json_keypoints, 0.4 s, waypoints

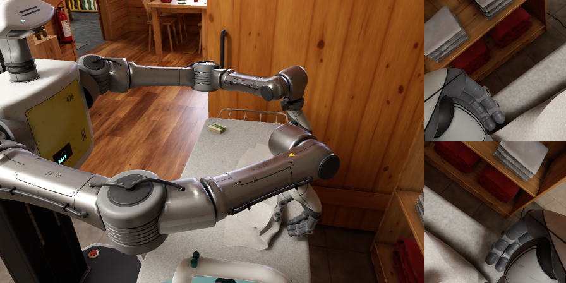R 728 -73 914, -42 1 -91, 91 -1 -42, 22, tips 15 31 134, 25 70 135, 7 70 135, -11 71 131. L 732 255 913, -42 1 -91, -91 1 42, 22, tips 15 -31 134, 25 -70 135, 7 -70 135, -11 -70 131. Camera 661 -646 1496, -16 83 -54, 98 19 -1
{"right": {"points": [778.8, -74.7, 1023.1, 708.9, -73.1, 923.3, 747.2, -73.5, 905.4], "thumb": [15.4, 31.3, 134.1], "index": [25.2, 69.9, 135.2], "middle": [6.7, 69.8, 135.1], "ring": [-11.3, 70.6, 131.5]}, "left": {"points": [783.0, 254.3, 1022.1, 712.9, 255.7, 922.4, 751.3, 255.1, 904.4], "thumb": [15.4, -31.3, 134.1], "index": [24.6, -70.0, 134.9], "middle": [6.8, -69.8, 135.3], "ring": [-11.3, -70.4, 131.3]}}

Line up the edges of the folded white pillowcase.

{"right": {"points": [768.2, -71.5, 1070.6, 711.0, -69.3, 963.0, 751.2, -70.7, 949.9], "thumb": [15.9, 31.2, 134.1], "index": [25.4, 69.6, 135.1], "middle": [6.8, 69.6, 134.9], "ring": [-11.2, 70.7, 131.5]}, "left": {"points": [775.9, 253.6, 1067.9, 717.1, 254.9, 961.1, 757.3, 254.3, 947.5], "thumb": [14.9, -31.2, 134.0], "index": [24.6, -69.8, 134.9], "middle": [6.8, -69.6, 135.2], "ring": [-11.3, -71.1, 131.2]}}
